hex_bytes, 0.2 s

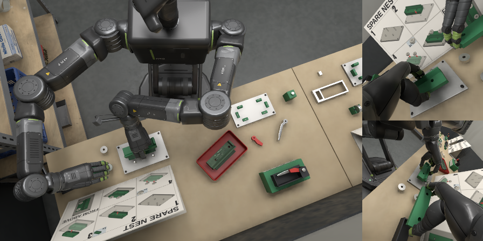R -338 925 26, 0 100 0, 94 0 34, 96, tips 16 -14 122, 22 113 120, 5 112 123, -12 107 122, -29 105 102. L -163 957 120, 4 99 -10, -34 11 93, 33, tips 15 -22 124, 24 -70 125, 6 -71 125, -10 -42 56, -22 -42 51. Base. Camera 1009, 0 97 23, 100 0 0

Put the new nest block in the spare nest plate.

8008008008008008000008008008008008008008008008008008008008008008007FA7FD806800800800CEB800800800800800800800800800800800800800800800800800800
